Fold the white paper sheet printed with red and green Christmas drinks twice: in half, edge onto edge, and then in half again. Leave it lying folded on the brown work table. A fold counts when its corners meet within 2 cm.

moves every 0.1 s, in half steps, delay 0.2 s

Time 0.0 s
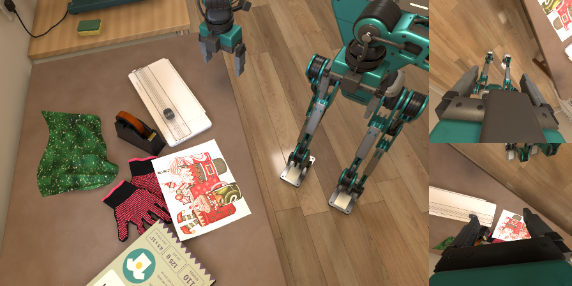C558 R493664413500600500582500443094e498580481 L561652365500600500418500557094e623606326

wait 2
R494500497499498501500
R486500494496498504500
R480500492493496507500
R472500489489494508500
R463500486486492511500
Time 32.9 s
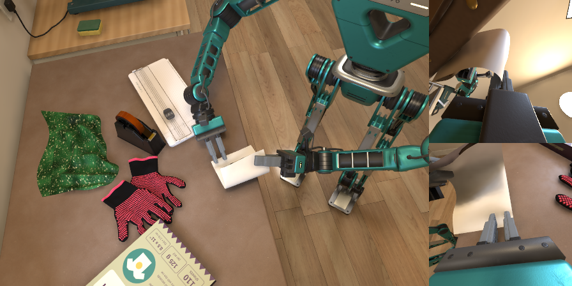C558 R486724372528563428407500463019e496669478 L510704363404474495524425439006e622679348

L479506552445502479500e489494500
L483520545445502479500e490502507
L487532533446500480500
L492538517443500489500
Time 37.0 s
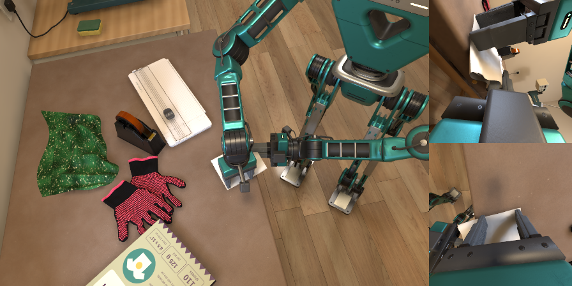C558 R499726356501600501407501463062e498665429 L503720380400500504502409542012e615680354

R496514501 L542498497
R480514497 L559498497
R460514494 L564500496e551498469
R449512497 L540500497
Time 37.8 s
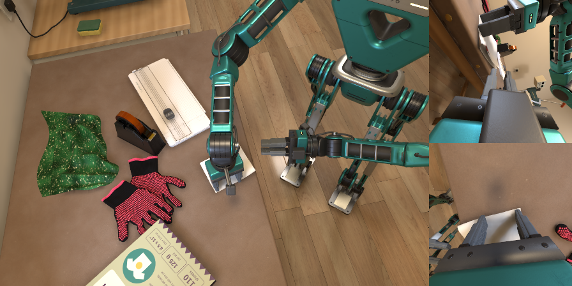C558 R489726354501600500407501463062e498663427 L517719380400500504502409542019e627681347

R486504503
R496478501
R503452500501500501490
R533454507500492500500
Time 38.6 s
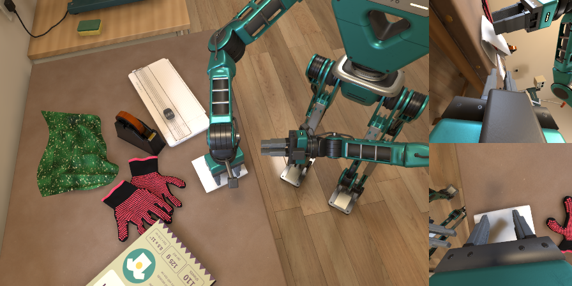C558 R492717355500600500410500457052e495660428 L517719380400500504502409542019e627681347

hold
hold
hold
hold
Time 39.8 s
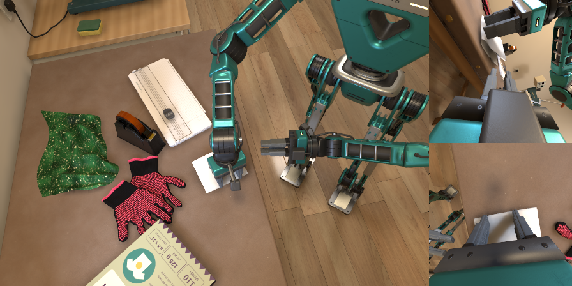C558 R492725356501600500409501459052e497663429 L517719380400500504502409542019e627681347

hold
hold
hold
R501474499 L500502500517500497540
R503428497501500499540 L503502500534500497540
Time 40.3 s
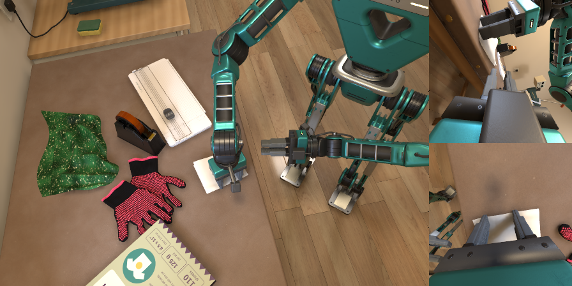C558 R492726355500600500409500459052e498664429 L517719380400500504502409542019e627680347

R507400501500500500540 L503500500538500499540
R511394511500500500540 L504498501535500499540
R510398516500500500538 L503500500537500497540
R511406514 L503500500535500499540
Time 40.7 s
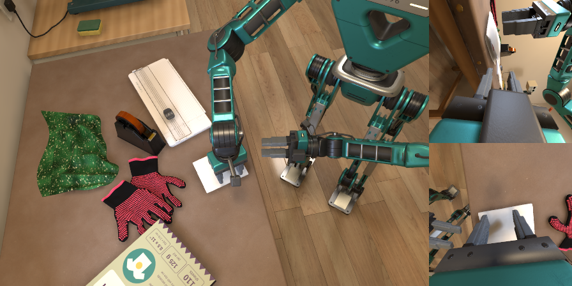C558 R493713355500600500409500459056e494659429 L518719380400500504501403523040e628681347

R508444508 L503500500520500500536
R503482503 L501500501506500500500
hold
hold
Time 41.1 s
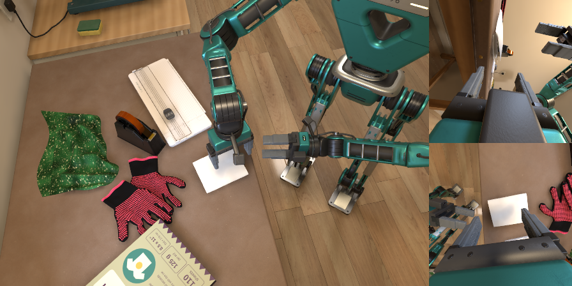C558 R495694358500600500409500459092e490653431 L519719380400500504500400500076e629681348

hold
hold
hold
hold
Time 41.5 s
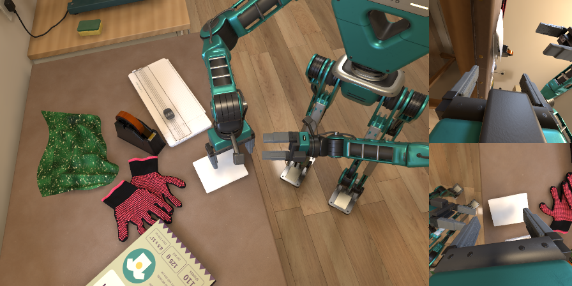C558 R495694358500600500409500459094e491653431 L519719380400500504500400500094e629681348

hold
hold
hold
hold
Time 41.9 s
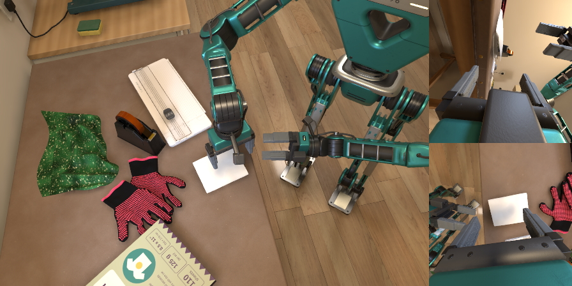C558 R495694358500600500409500459094e491653431 L519719380400500504500400500094e629681348

hold
hold
hold
hold
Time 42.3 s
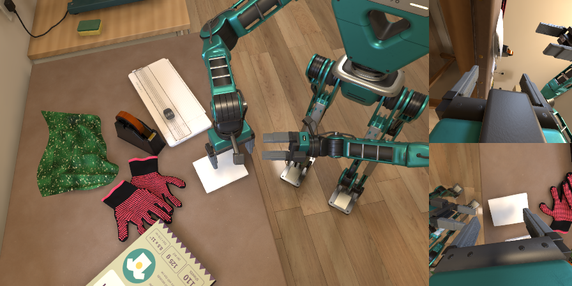C558 R495694358500600500409500459094e491653431 L519719380400500504500400500094e629681348

done
